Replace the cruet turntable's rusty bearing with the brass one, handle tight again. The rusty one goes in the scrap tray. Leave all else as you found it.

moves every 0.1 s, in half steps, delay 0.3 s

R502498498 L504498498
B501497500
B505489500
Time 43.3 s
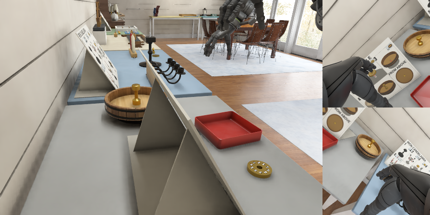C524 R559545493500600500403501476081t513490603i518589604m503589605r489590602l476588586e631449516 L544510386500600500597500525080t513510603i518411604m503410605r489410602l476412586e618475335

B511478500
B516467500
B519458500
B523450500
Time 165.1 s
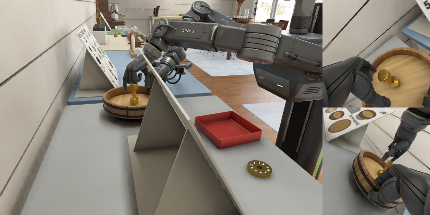C524 R494578462481595475442469425006t514529604i519547606m504547605r489548601l477554592e544509551 L478565440500600500593500536052t512503604i516417605m504459583r492466556l482467550e563522404

hold
hold
Lm500498500
Lt500493501i500503501m500503500
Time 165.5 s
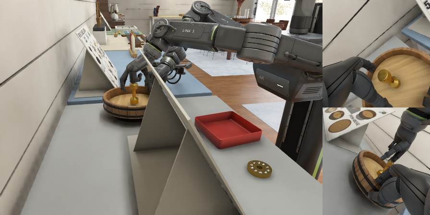C524 R494578462481595475442469425006t514529604i519547606m504547605r490548601l477554592e544509551 L478565440500600500593500536080t513510603i520411604m505412605r492466556l482467550e563522404

L502498502500506502500t500488501i500508501m500509500
L498496506500512502500t500485501i500511501m500512500
L496498510500520500500t500488500i500511500m500512500
L494498512500524500500t500495500i500511500m500511500
L494498516500528500500t500496500i500504500m500505500
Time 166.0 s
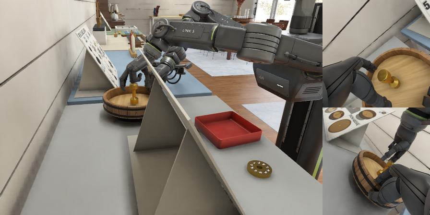C524 R494578462481595475442469425006t514529604i519547606m504547605r490548601l477554592e544509551 L478565441499600500594501534067t513499605i520419606m505419605r492466556l482467550e563522404

L494498516502532502500i500504500m500504500
L494500514502534502500t500493500i500501500m500501500r500500499l500500499
L496500512502536502500t501482498i500506500m500507499r500500498l500500498
L498500508500538500500t500497500i500501500m500502500r500500499l500500499
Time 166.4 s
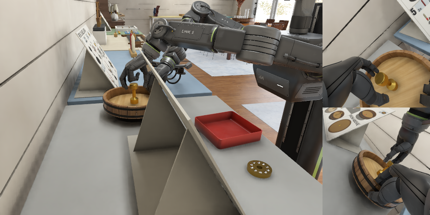C524 R494578462481595475442469425006t514529604i519547606m504547605r490548601l477554592e544509551 L477565443500600500598500519051t513492605i520428606m505429605r492466556l482467550e563524404

L500498504500540500500t500506500m500499500r500500501l500500501
L500498500500542500500r500500501l500500501
L500496498500542502500
L502498498500540502500e500512494
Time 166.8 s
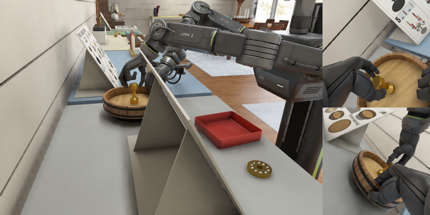C524 R494578462481595475442469425006t514529604i519547606m504547605r490548601l477554592e544509551 L476565445500600500600500498041t513485604i520431606m505432605r492466555l482467549e563526402

L502498498500540500500
L502498500500540500500
Ri497485494m500499500 L504496500502540500500
L504498500502538500500
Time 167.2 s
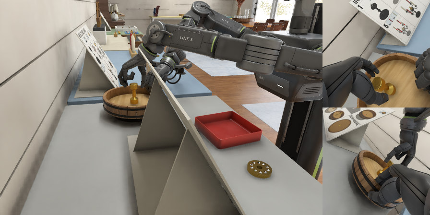C524 R494578462481595475442469425006t514529604i519547606m504547605r490548601l477554592e544510551 L475565445499600500597501475048t513491604i520430606m505430605r492466555l482467550e563528401

L504498498500534500500
L504500500500532500500
L504498500500528502500
L504498500500526502500
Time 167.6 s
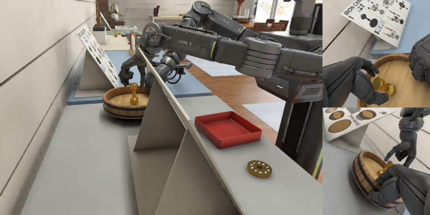C524 R494578462481595475442469425006t512529604i517547606m504548605r490548602l477554592e544509551 L476564445500600500588500452048t513491604i520430606m505430605r492466555l482467550e562531401

L504500498500522500500
hold
hold
Ri500486494m500498499r500501500
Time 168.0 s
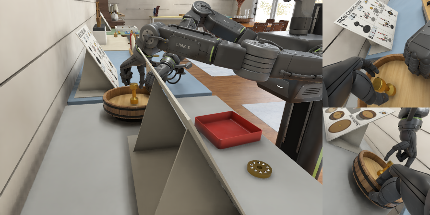C524 R494578462481595475442469425006t512529604i517547606m504548605r490548602l477554592e544509551 L476564445500600500580501440048t513491604i520430606m505430605r492466555l482467550e562532402

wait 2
L504498498t500494500i500504500m500505500
L502498496
Lt500494500i500505500m500505500
L500498494t500496500i500505500m500505500
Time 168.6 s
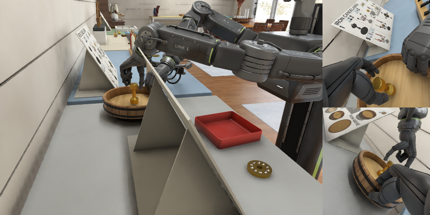C524 R494578462481595475442469425006t512529604i517547606m504548605r490549602l477554592e544509551 L476565445500600501579500439048t513491604i520430606m505430605r492466555l482467550e561533403

Lt500496500i500506500m500505500
Rt500517494m500499500r500499500 Lt500496500i500506500m500505500
Lt500496500i500506500m500505500
L504498500t500496500i500506500m500504500
